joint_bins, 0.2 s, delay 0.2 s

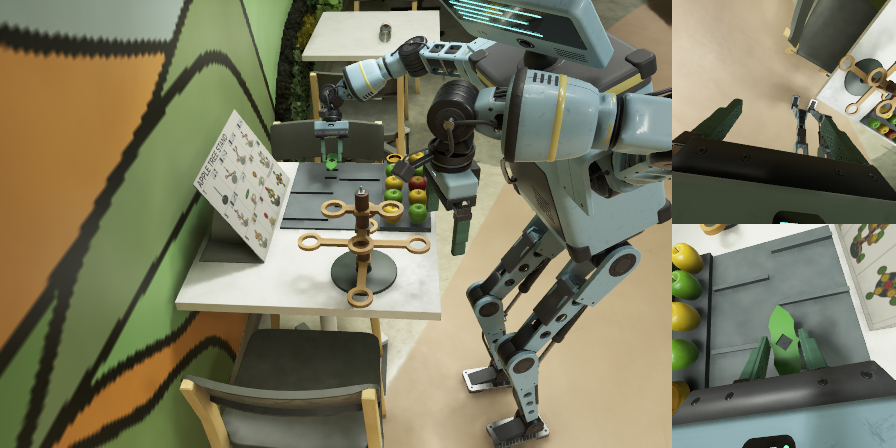R joints 87 70 -90 58 -38 69 -107, 478 -515 808, 17 64 -75, 97 -26 -1, 41. L joints 4 132 33 102 129 -88 31, 435 349 1177, 0 0 -100, 0 -100 0, 110. Torso joints 431. Base. Camera 726 1023 1749, -12 -78 -61, -98 20 -5

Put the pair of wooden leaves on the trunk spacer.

137 133 133 165 113 124 151 71 128 128 128 128 128 128 128 255 128 128 128 128
